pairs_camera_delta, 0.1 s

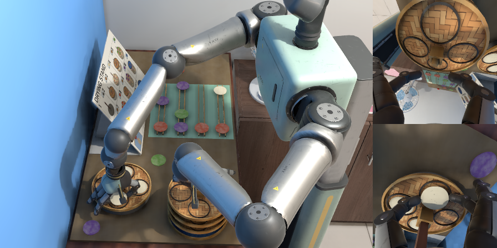R -222 245 1553, -5 66 75, -92 27 -30, 53, tips 0 -36 133, 23 82 143, 0 35 135, -23 91 139. L 39 174 1449, 16 27 95, -99 2 16, 49, tips 0 35 130, 23 -103 129, 0 -32 132, -23 -103 129. Camera 1332, 2 -71 -71

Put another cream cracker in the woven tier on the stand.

R: position x=+2 y=-1 z=-3 grip=+2 thumb thumb_x=+0 thumb_y=-3 thumb_z=+4 index index_x=+0 index_y=+0 index_z=+0 middle middle_x=+0 middle_y=+1 middle_z=+4 ring ring_x=+0 ring_y=+1 ring_z=+0 | L: position x=+0 y=+0 z=+0 grip=+1 thumb thumb_x=+0 thumb_y=+0 thumb_z=+0 index index_x=+0 index_y=+0 index_z=+0 middle middle_x=+0 middle_y=+0 middle_z=+0 ring ring_x=+0 ring_y=+0 ring_z=+0
